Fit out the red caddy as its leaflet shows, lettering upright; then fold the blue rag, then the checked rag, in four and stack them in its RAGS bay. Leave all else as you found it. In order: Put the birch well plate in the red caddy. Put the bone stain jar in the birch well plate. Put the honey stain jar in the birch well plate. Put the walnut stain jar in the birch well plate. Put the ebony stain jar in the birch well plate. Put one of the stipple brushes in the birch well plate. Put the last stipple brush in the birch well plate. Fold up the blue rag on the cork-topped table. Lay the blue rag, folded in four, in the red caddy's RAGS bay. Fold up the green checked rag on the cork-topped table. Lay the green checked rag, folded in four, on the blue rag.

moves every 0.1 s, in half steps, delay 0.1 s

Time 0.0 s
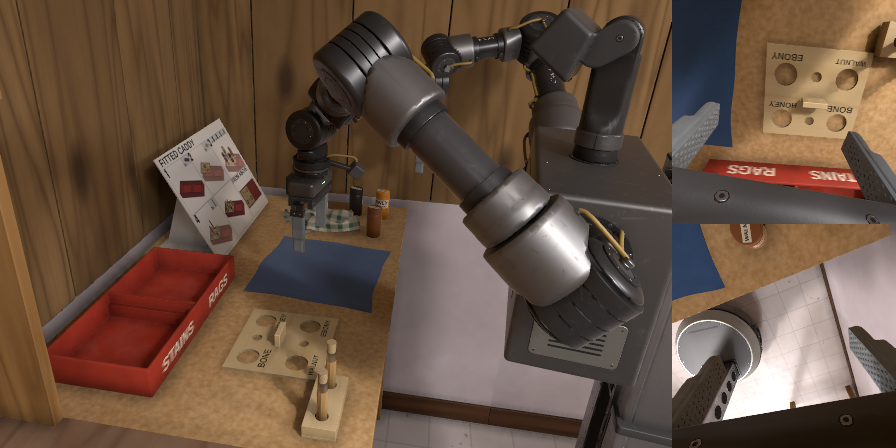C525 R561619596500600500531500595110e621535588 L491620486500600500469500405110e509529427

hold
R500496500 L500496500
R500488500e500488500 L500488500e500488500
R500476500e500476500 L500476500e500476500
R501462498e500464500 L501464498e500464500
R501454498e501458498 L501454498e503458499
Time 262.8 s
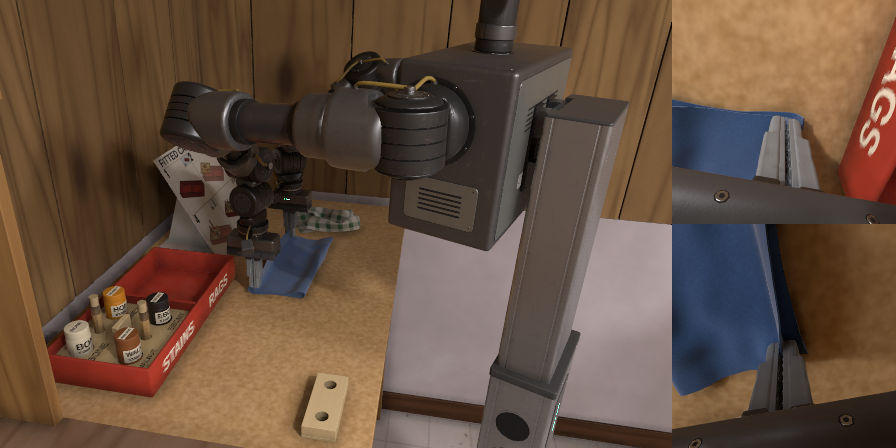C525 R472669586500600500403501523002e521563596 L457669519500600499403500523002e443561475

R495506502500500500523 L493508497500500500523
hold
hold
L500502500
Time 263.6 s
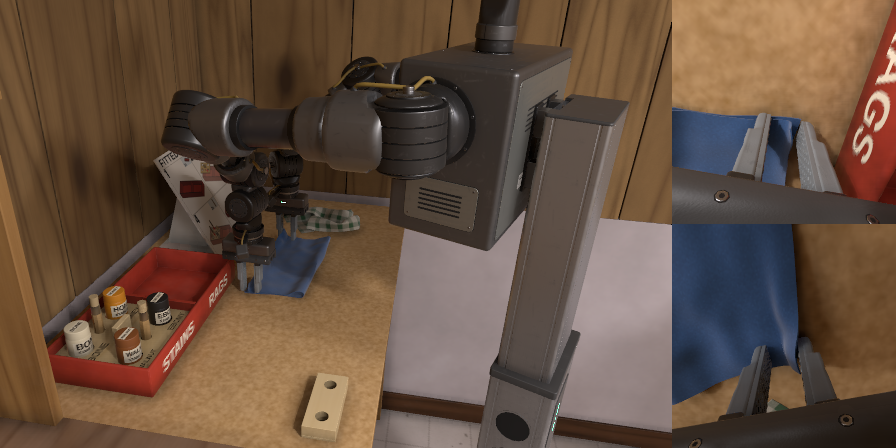C525 R470671587500600500403500523025e520565594 L455672520500600499403500523025e443563474

R486470503 L486468503
R486460503 L483454504
R489452500500500500504 L490446505500500500505
R499446491499506502500 L497438514500506500500
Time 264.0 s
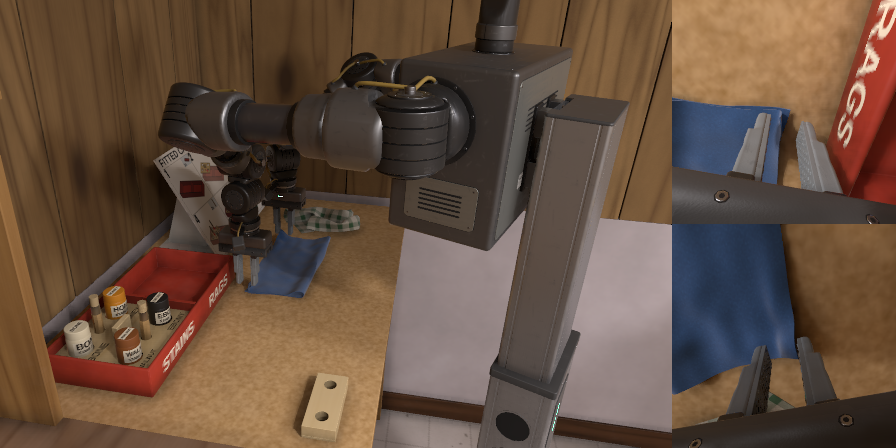C525 R468666588500600500403500523025e519562593 L453666520500600500403500523025e442559473

R510444480499514504506 L506438524500518500507
R520452469496526505500 L510454531500538500500
R526462459493538508505e532476540 L512472537500554500505e519466535
R532476448489548511500 L513486539500562500500e527474542
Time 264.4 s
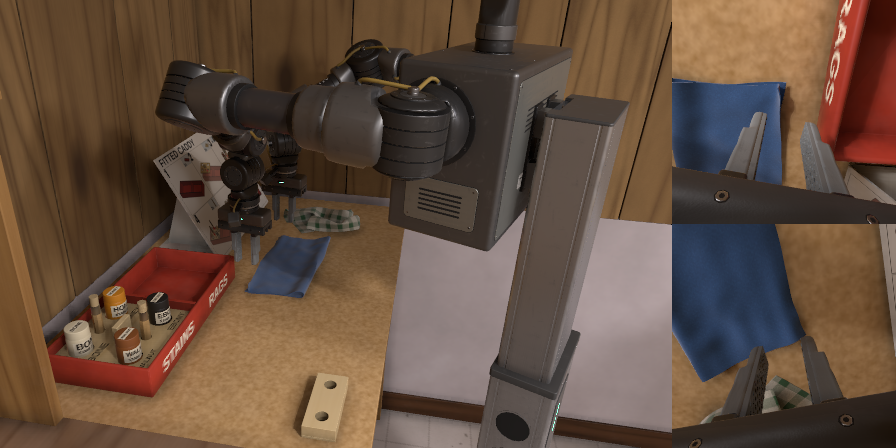C525 R469655584498600499405498532031e522554598 L453654524500600500407500536032e443551475

R535484442489554513506 L513488544500564500505e527476542
R539490438489556511500 L515490546500564500500
R539490436489556511505 L515490546500564500505
R540490434489556513500 L517490547500566500500
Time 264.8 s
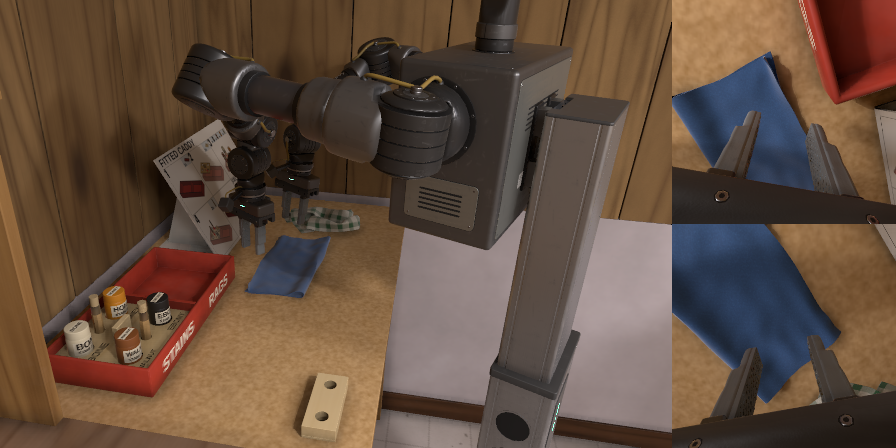C525 R476651573488599495423494564042e530554606 L456652533500600500431500573042e448546484

R539488438489556513505 L515490544500564500506e531498537
R540490438489556511500 L517490547500564500500e530502535
R539490438489556511505 L515492546500564500505e527508531
R538490439489554511500 L515490546500564500500e527510531
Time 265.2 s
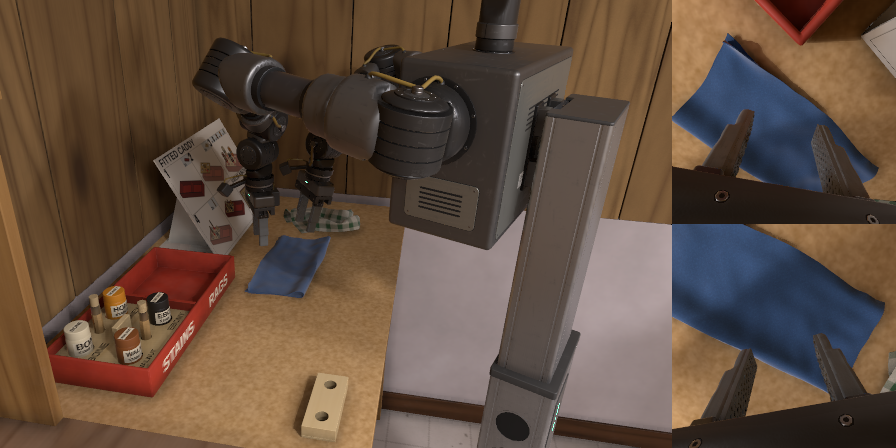C525 R485649559477597495456494589052e533559609 L459650543500600499472501596053e455545492

R535490442489550511503 L514492542502560501500e526510527
R530494454492542510500 L513494535500550500500e521510525
R523496466493532506500 L509496527500538500500e521514519
R512496481497518503500 L503496514500520500500
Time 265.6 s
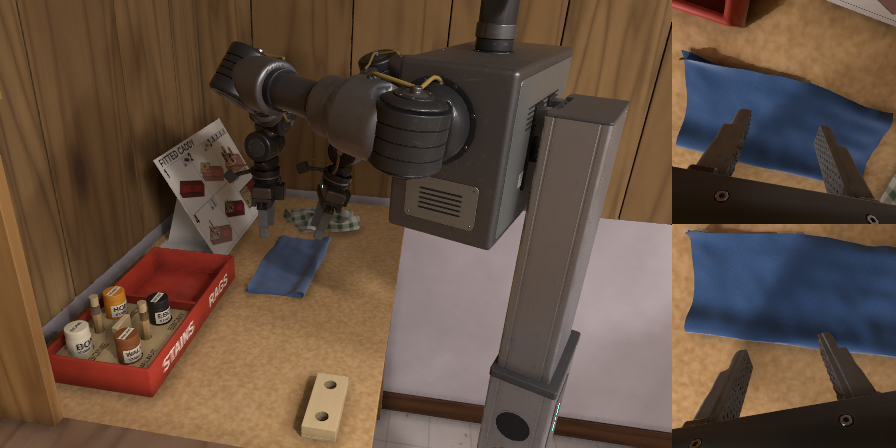C525 R492647548467594498490499599060e529561605 L462648552500600500514500599058e461547498

L502498505500506500505
hold
R500500500500500500500 L500500500
L500500500502500501497
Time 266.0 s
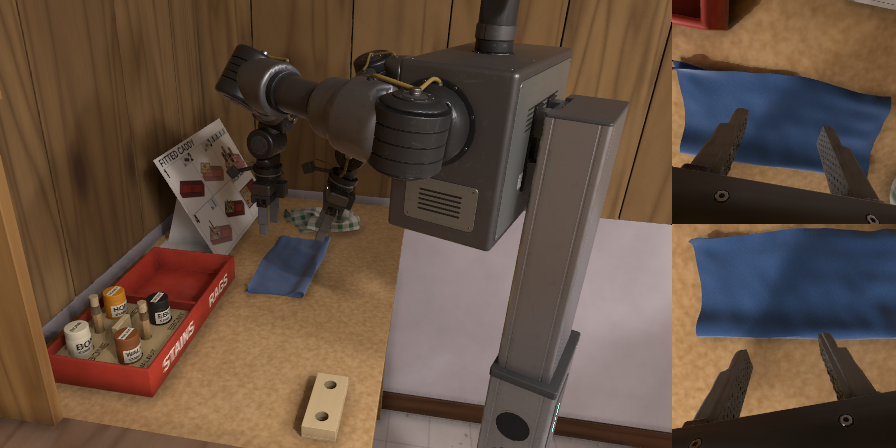C525 R493647545466594499498500600060e527561603 L462647553500600499523501597063e462548499

hold
L500500500500500500500
hold
L500500500
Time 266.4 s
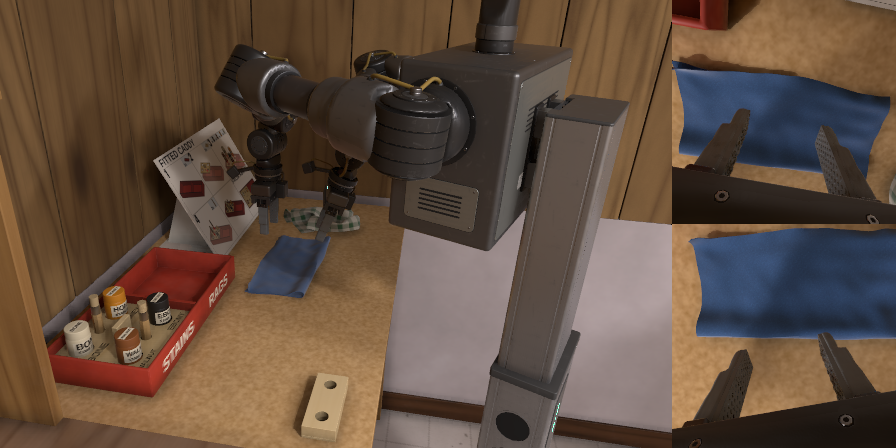C525 R493647545466594499498500600060e527561603 L462648554500600500523500597060e462548499

hold
R499504502500500500495 L500502500500500500495
R493520508500498500500 L504522501500498500500
R484540515500496500488 L507544505500496500493
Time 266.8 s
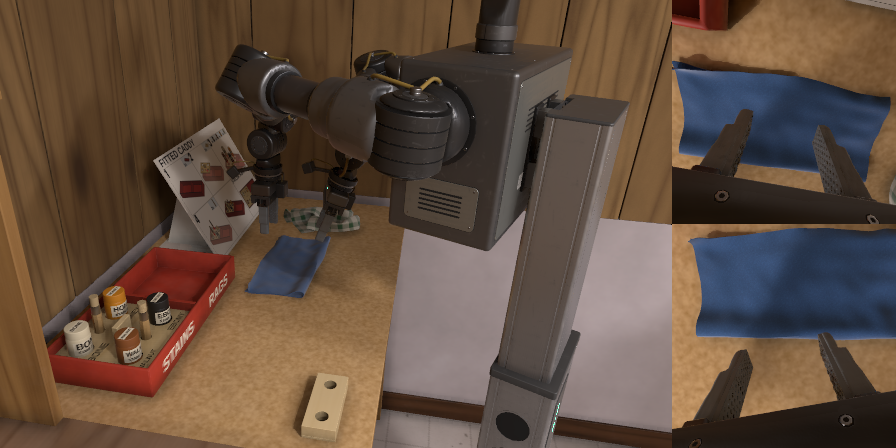C525 R493647546466594499498500600060e527561603 L462648554500600500523500597055e462548499

R480556520500496500500e521542512 L510560508500494500500e514556509
R479564522500494500500e522544510 L510566508e515566506
R485562516 L507564503500496500500
R493556508 L502556501
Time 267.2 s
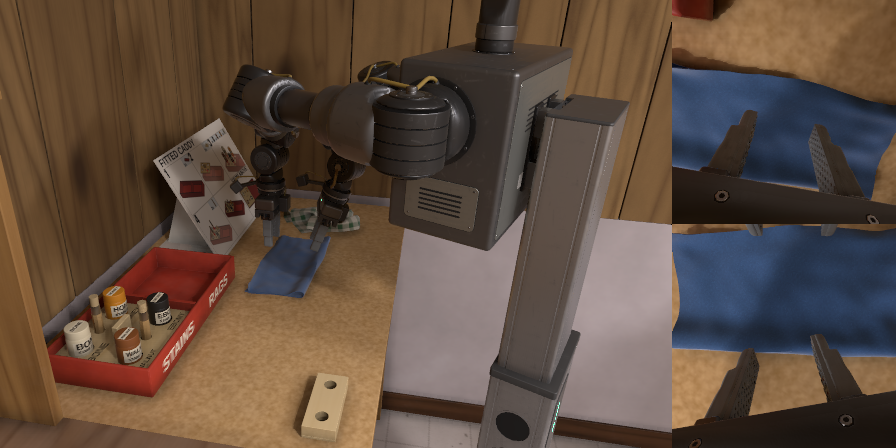C525 R490658549466594498495500600048e531569605 L464659555500600499520501598048e465559501

R497546501 L502546501e515546501
R500538500 L503536499
R500530500 L501528498
R500522500 L500520500
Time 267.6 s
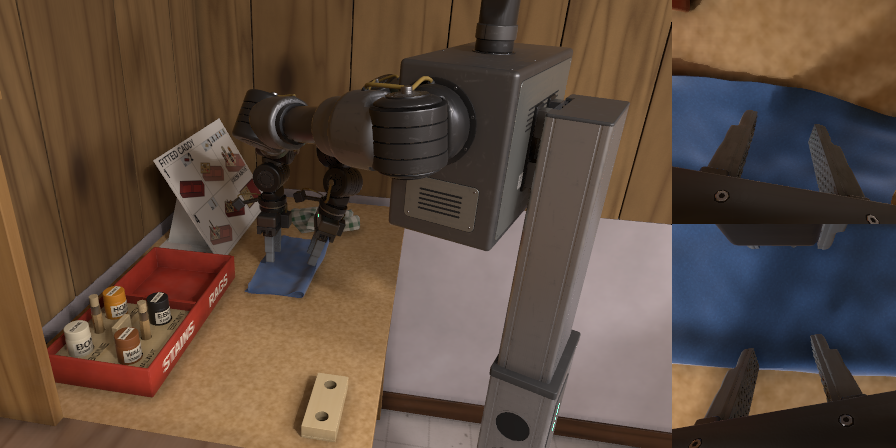C525 R488668551466594498494500600048e534577605 L465669555500600499518501598048e468568502

R500516500 L500516500
R500510500 L500510500
R501506498 L500506500
hold
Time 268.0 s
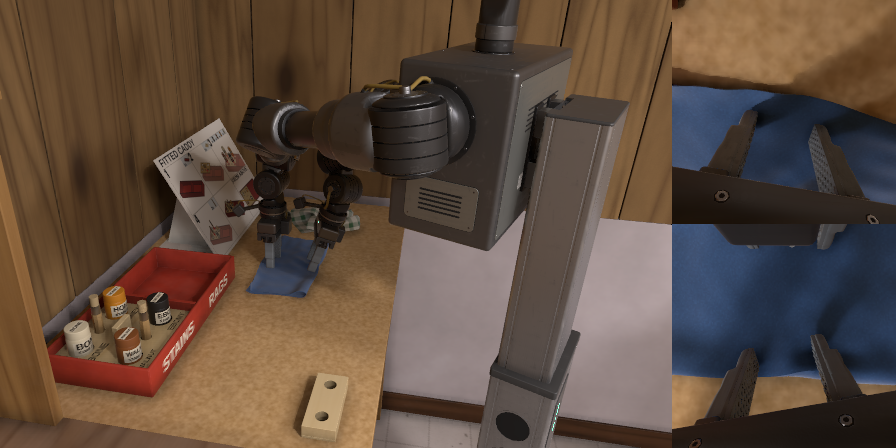C525 R488671551466594498494500600048e535580605 L465672555500600499518501598048e469571503

hold
R500502500500500500490 L500502500500500500490
hold
hold
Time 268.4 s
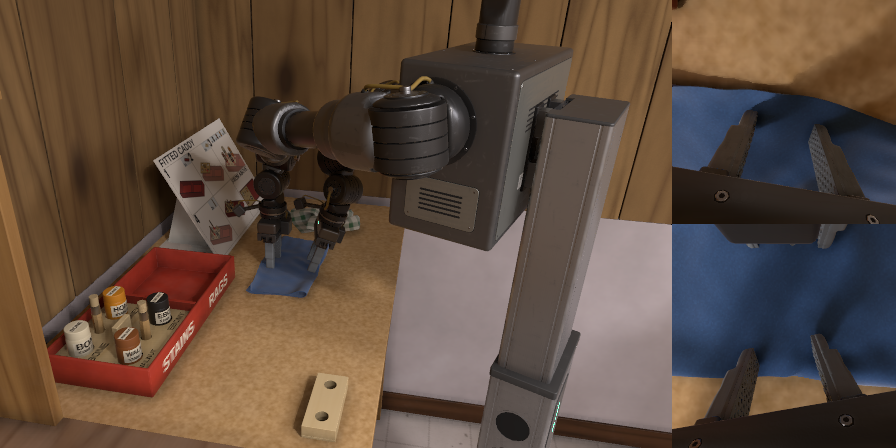C525 R489672550466594498494500600043e535580605 L465672555500600500518500598041e469571502

R499502502500500500497 L498502499500500500497
hold
hold
R500502500500500500490 L500504500500500500490
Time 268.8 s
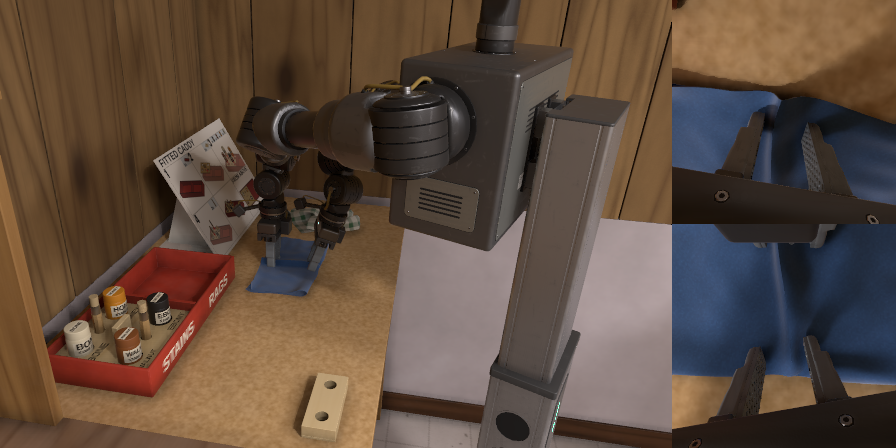C525 R489672550466594498494500600035e535581605 L465672555500600500518500598035e469571502

hold
R499502502
hold
R499502502501500498490 L500502500500500500490
hold
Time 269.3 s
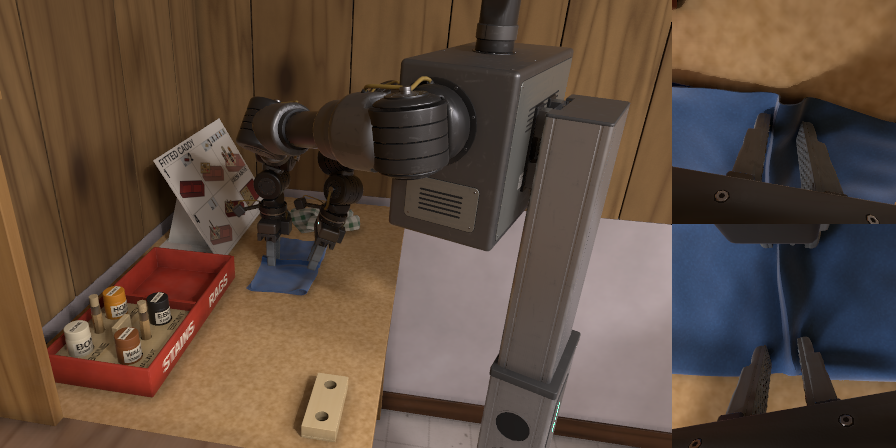C525 R489672550466594497494500600025e535581605 L465672555500600500518500598025e469571502

R500502500500500500497
hold
hold
R499502502
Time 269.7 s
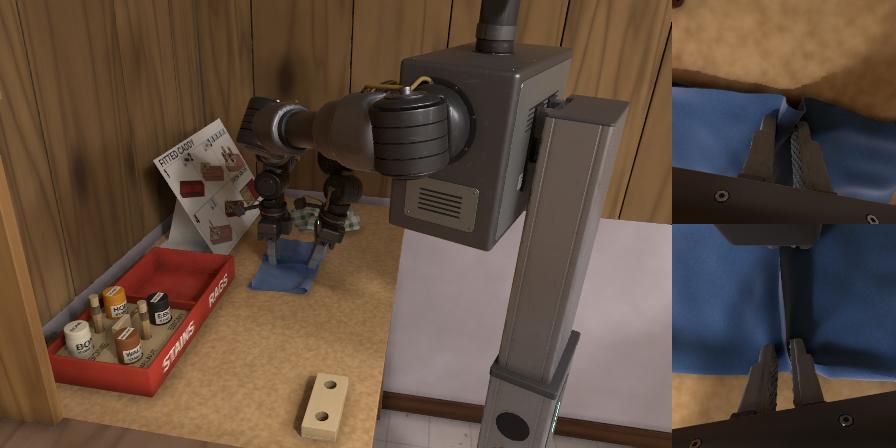C525 R488672550466594497494500600013e535581605 L465672555500600500518500598015e469571502

hold
hold
R499502502500500500505
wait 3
R500502500501500498497
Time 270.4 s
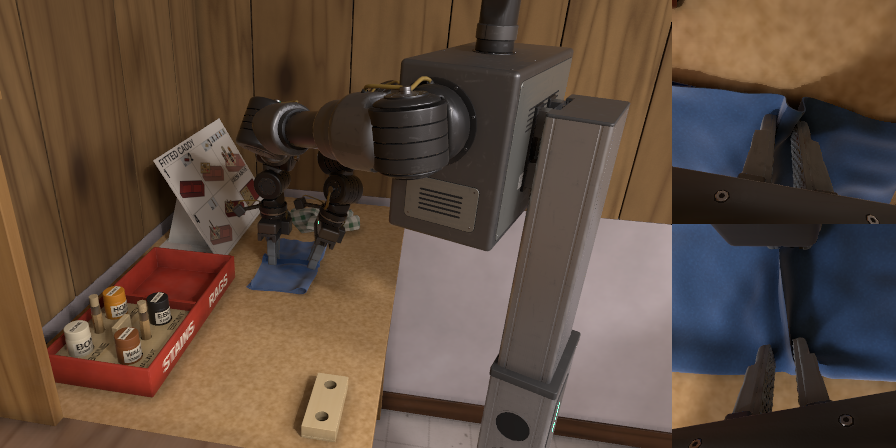C525 R488672550466594497494501600018e535581605 L465672555500600500518500598015e469571502

hold
R500502500502500501497
hold
R500502500500500500500
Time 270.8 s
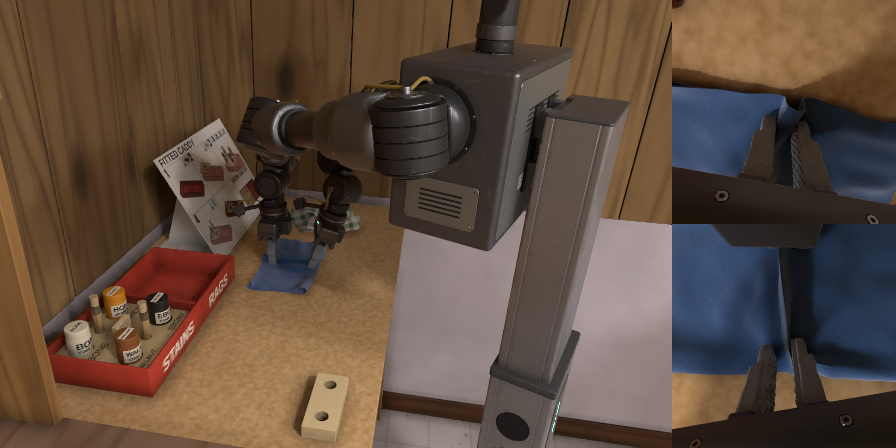C525 R488672550466594498494500600015e535581605 L465672555500600500518500598015e469571502

hold
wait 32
R500502500500500500492 L498504499500500500492
hold
hold
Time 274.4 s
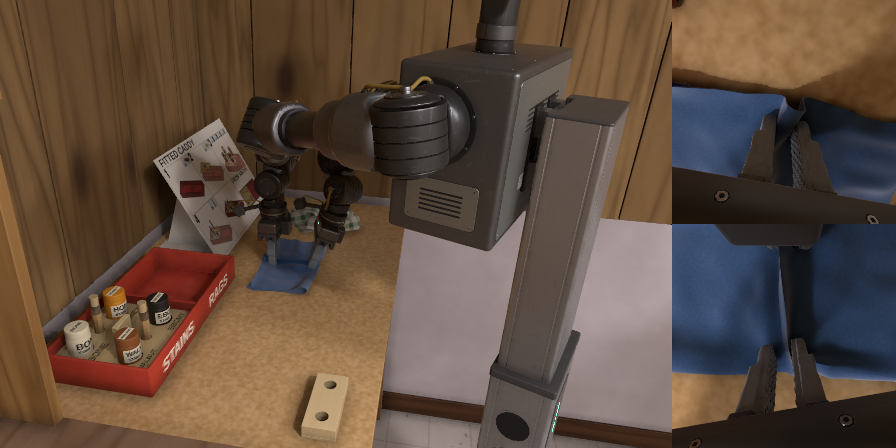C525 R488672550466594498494500600015e535581605 L465672555500600500518500598015e469571502

hold
hold
hold
R500502500501500498495 L498504499500500500495
hold
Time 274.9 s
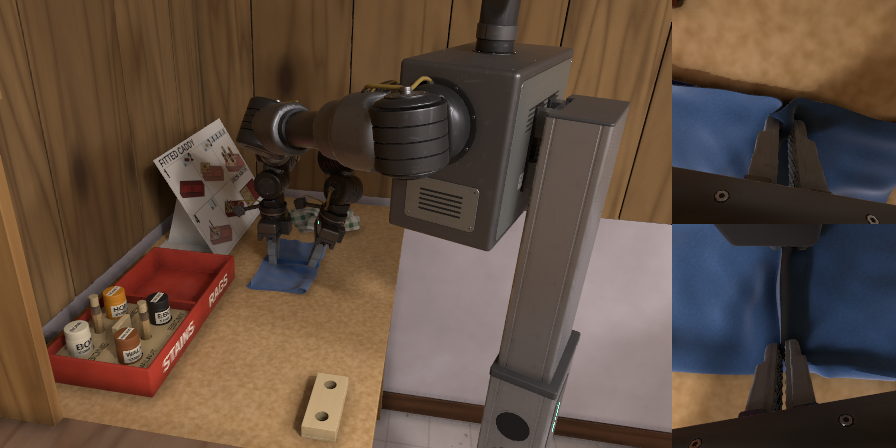C525 R488671550465594498494500600002e535581605 L465672555500600500518500598007e469571502

L497504501
R502504501
L497502501
R502502501
R500500500 L497500501
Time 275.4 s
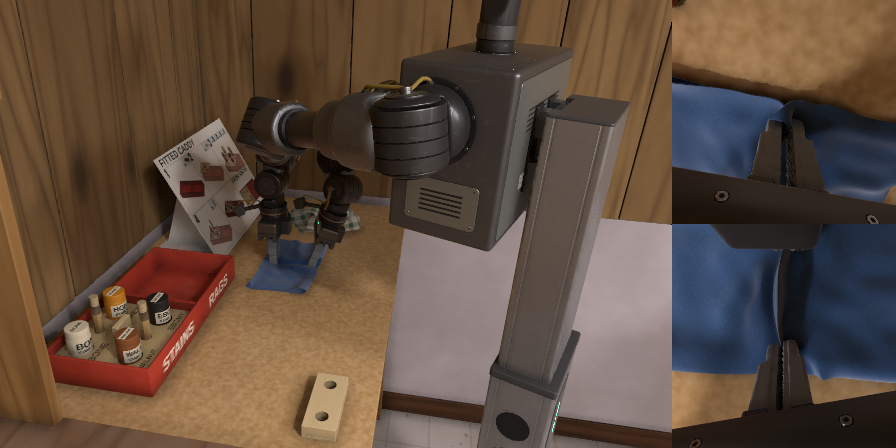C525 R488671550466594498494500600002e535580605 L465672555500600500519500598007e469571502

L497500501500500500500
R500488500 L497488501
R503464499e492468505 L497464501
R503442499 L496440500
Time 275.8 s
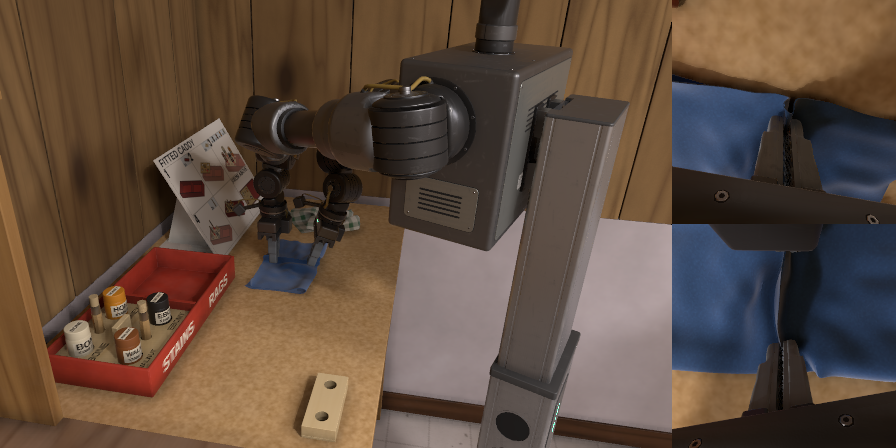C525 R488670551466594498494500600002e534580605 L465671555500600500519500598004e469571502

R501430498500500500500 L496428499500500500490
R501432498 L498430499
R500444500 L498442499
R502462501 L498460499
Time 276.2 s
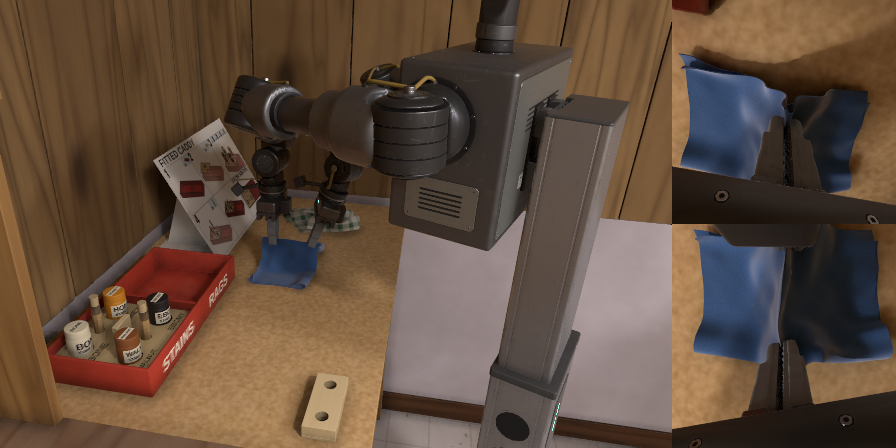C525 R488656550465594498494500600002e532570606 L465657555501600500519500598003e464561501

hold
R500496500
hold
R501500498
hold
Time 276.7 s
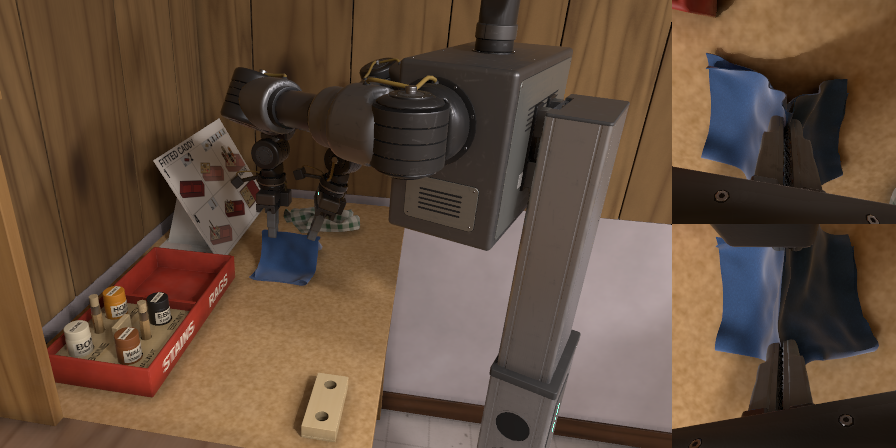C525 R488653551466594498494500600002e531566606 L465654555501600500519500598003e463557500

hold
R501472498 L498470499
R499444497499498502500e494450500 L496440499
R496420494e491432501 L493416497
R493414491499498502500e491424496 L490408492
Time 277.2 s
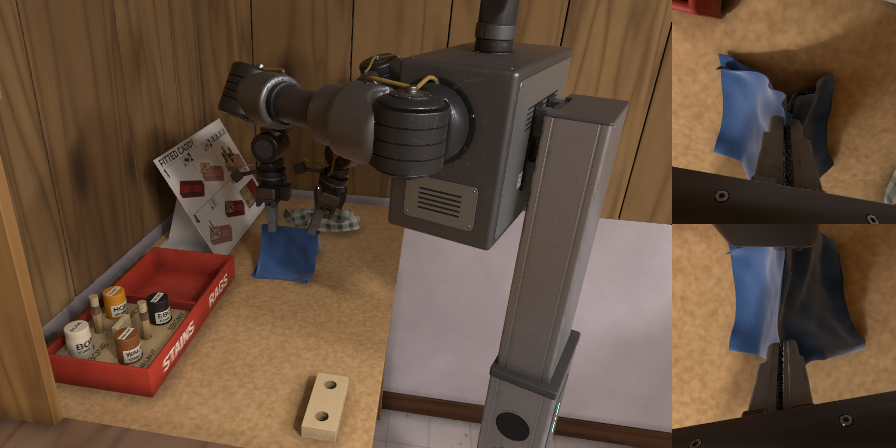C525 R488647551465594498494500600002e531561606 L464648555500600500519500598003e462553499

R482412485499498502500e485426488 L480408484
R469418475500496504500 L465414474
R450432462500496504500 L448428463502500501500e468434454
R433446451500496506500 L431442450e464436444
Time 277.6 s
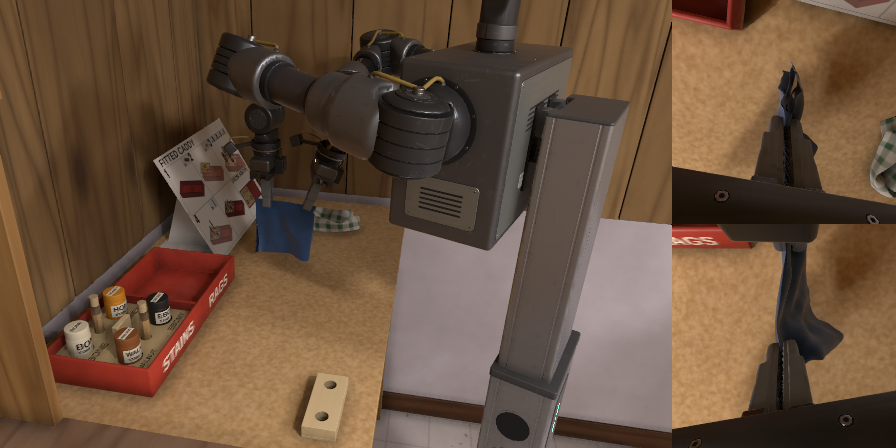C525 R484630548463593497492500600002e528547604 L461630552500600500519500598003e458541494

R424460441498494506500 L421456442503498499500
R421470438500494506500 L416466438503498499500
R419478437500496506500 L417476437504500500500
R421484438500496506500 L417480437
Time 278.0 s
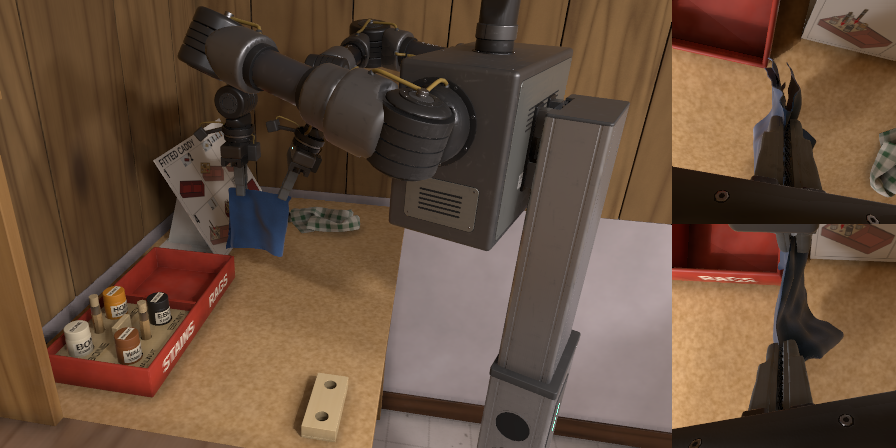C525 R470620537459591495488500599002e520541594 L446621541501600502518498598003e450531482

R427488438497496507500e463500439 L423486437502498501500
R433492440499496508500e470498444 L428490441502498501500
R436496444499494508500e472504444 L431494444504500501500
R436500442499494508500e473512443 L431498444504500500500
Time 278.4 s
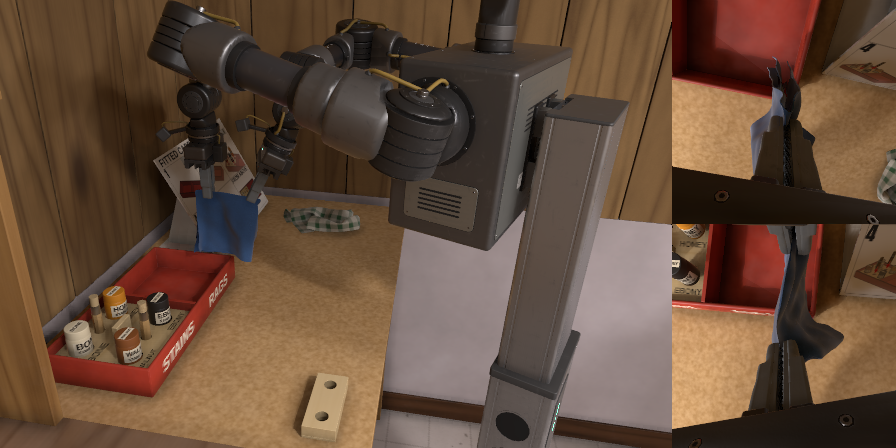C525 R454618524456589494486500599002e512541581 L431618529501600504518496598003e443529469

R436504442497496507500e473514441 L432502442504498500500
R437506440497496507500 L435504441
R438506443499496508500 L435504441504500501500
R440508443498496510500 L435504441504500501500
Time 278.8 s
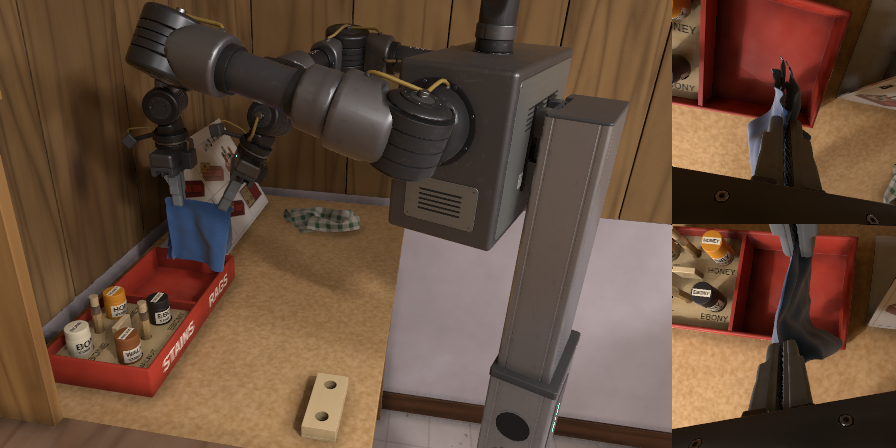C525 R441618512452587491483500599002e506543568 L418618517502600506517494598003e438529458

R441508441498496510500 L435506441504498501500
R441508441499496508500 L436506442504498501500
R447506448500496506500e491512434 L444504451
R458506458498496506500e491506445 L452504458502500501500
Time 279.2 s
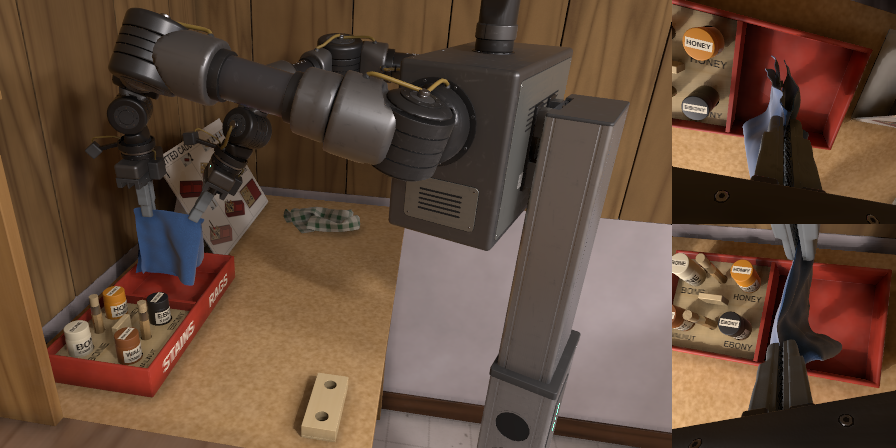C525 R428619501447584490481500598002e502547554 L405619505502600508517491598003e435531449

R477502476499498504500e497502469 L471502476502500501500
Re501502492
hold
hold
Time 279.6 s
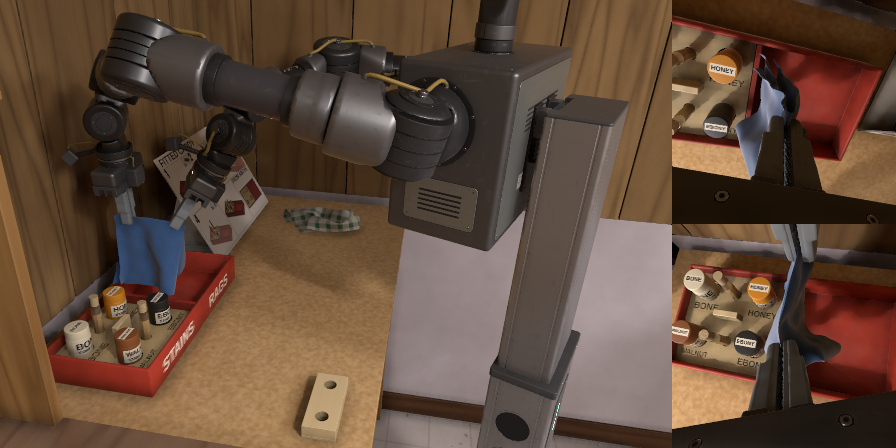C525 R422620495445583489480500598002e501548546 L399620499503600509517490598003e434532446

hold
hold
hold
hold
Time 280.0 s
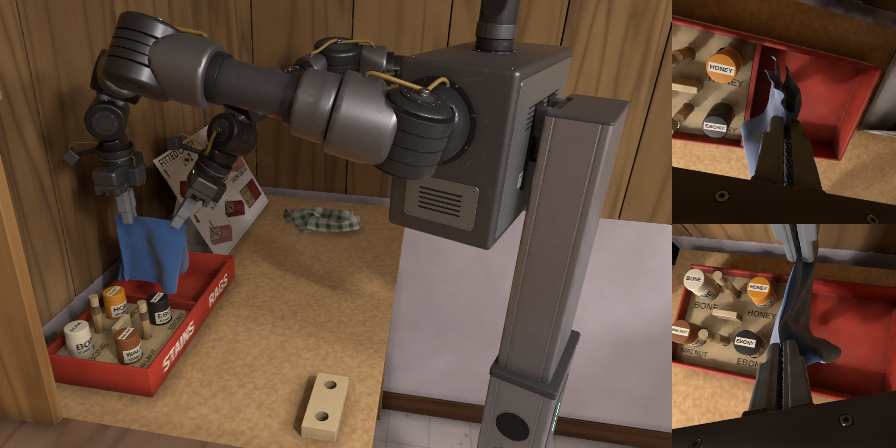C525 R422620495445583489480500598002e501548547 L399620499502600509517491598003e434532446

hold
hold
hold
hold
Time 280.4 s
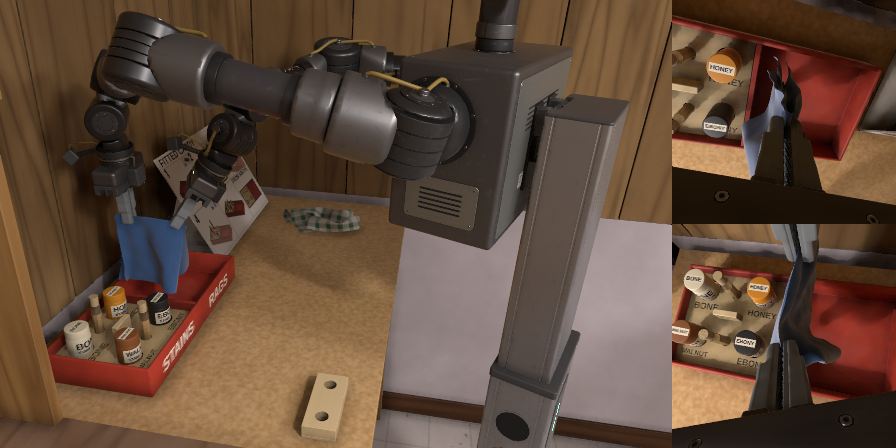C525 R422620495445583489480500598002e501548547 L399620499502600509517491598003e434532446

hold
hold
hold
hold
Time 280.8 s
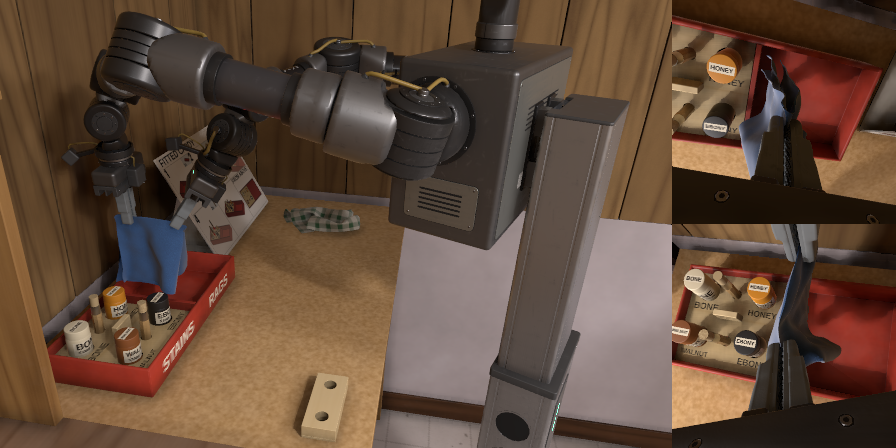C525 R422620495445583489480500598002e501548547 L399620499502600509517491598003e434532446

hold
hold
hold
hold
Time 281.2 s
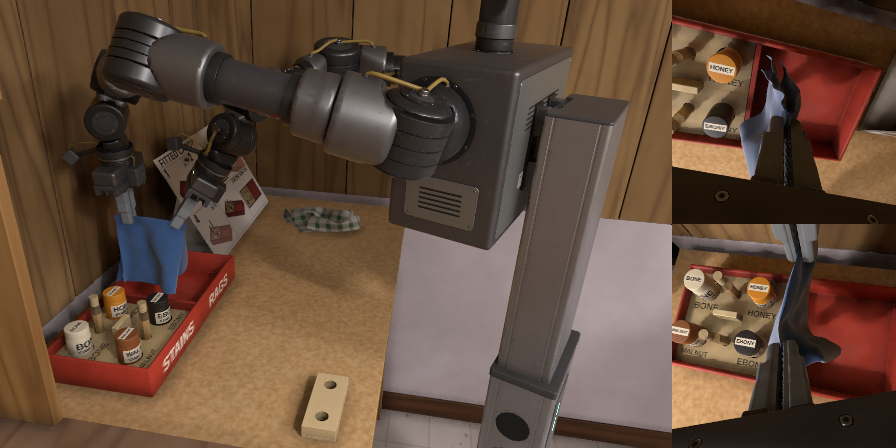C525 R422620495445583489480500598002e501548547 L399620499502600509517491598003e434532446

R506500524501500498500 L501498526
R511500551501502496500 L506496552504500501500
R512500569500502496500 L509496572
R514500576500504494500 L510498576504500501500
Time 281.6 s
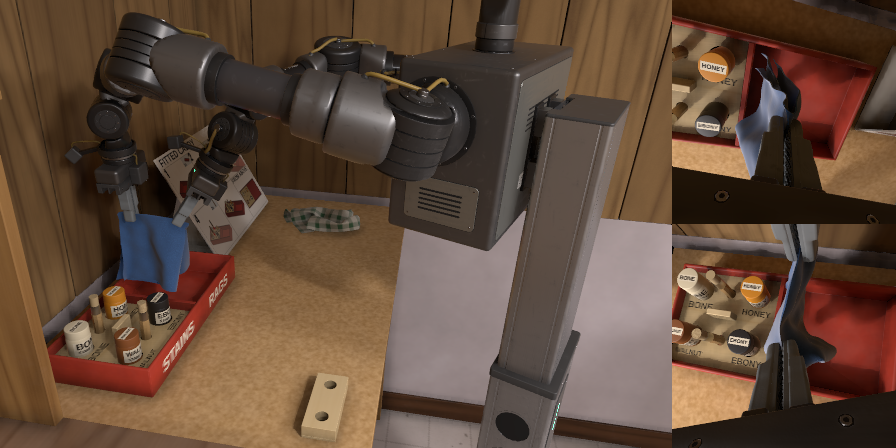C525 R423620499446583490481500598002e502547550 L399620503502599510517490598003e435532450

R516498577500504494500 L510498576504500501500
R514498571502502494500 L509496572
R514500565502502494500e514488548 L509498567504500500500
R513502561502502494500 L510500564
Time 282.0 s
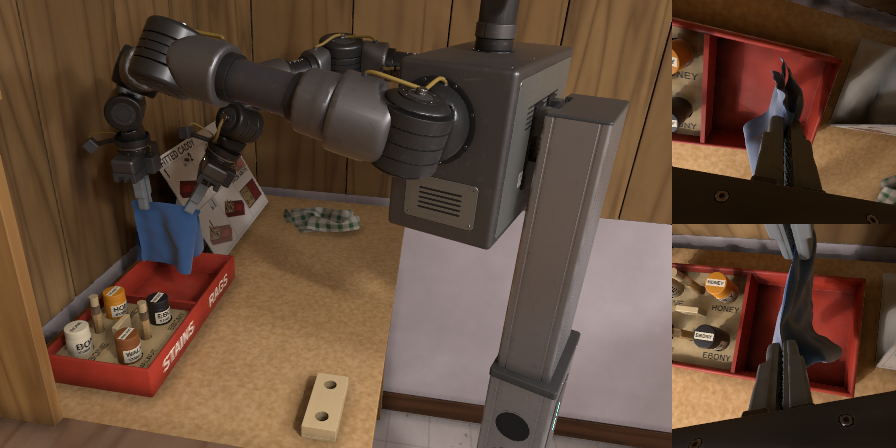C525 R425619514448585491483500599002e504547562 L402619518502599512517488598003e439534463

R511504556500502496500 L507502556504500501500
R511504551500502496500 L506502552504500501500
R509508548501502496500 L506504547504498501500
R510510542501500496500 L505508543504498501500
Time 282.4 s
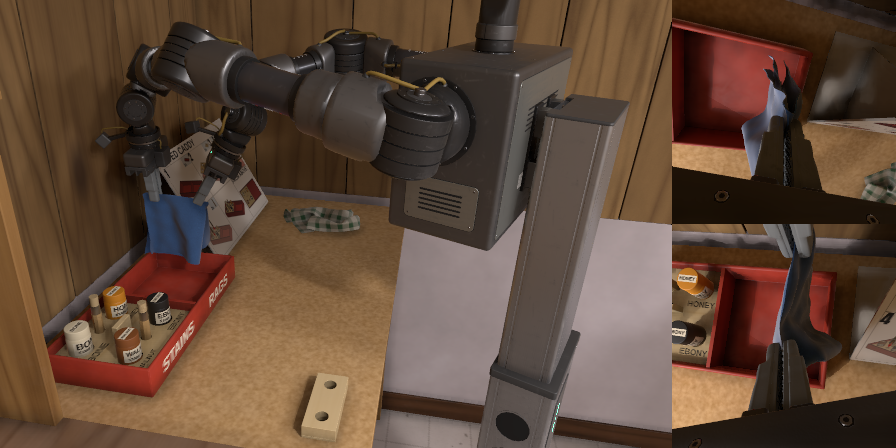C525 R427620526451587492485500599002e507545570 L404620530503599514517486597003e444538474

R508522535501500496500 L502520533
R506532524 L502530524
R504540512 L500538513
R502540505 L497536503
